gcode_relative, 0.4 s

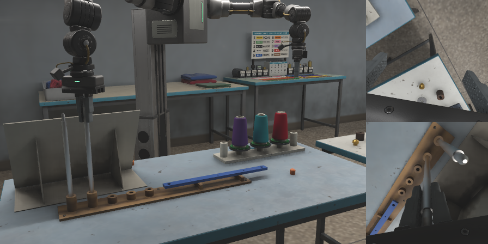R 46 -773 282, 0 0 -100, -100 -2 0, 13. L 573 263 323, 0 0 -100, 0 100 0, 110. Camera 649 -1589 485, -34 91 -22, 94 35 -2

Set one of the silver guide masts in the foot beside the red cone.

T1 G91 G1 X-1.5 Y0.1 Z10.2 A0.0 B0.0 C0.0 S0.0
